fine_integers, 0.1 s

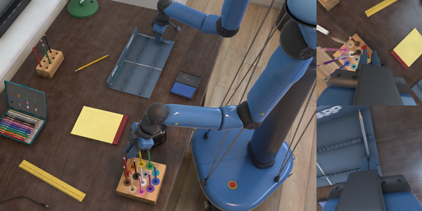R 355 -484 26, 15 -9 -98, -54 -84 0, 6. L 579 200 158, 49 9 -87, 18 -98 0, 15. Base. Camera 564 850 1357, -8 -57 -82, -98 18 -2
35453,-48351,2559,29628,-8629,2596,592,57899,20042,15798,-29809,-2670,-7984,1460,0,0,0

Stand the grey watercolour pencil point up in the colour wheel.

35255,-48114,4287,29624,-8627,2596,0,57517,19964,16537,-29825,-2665,-7958,1460,10,15,1
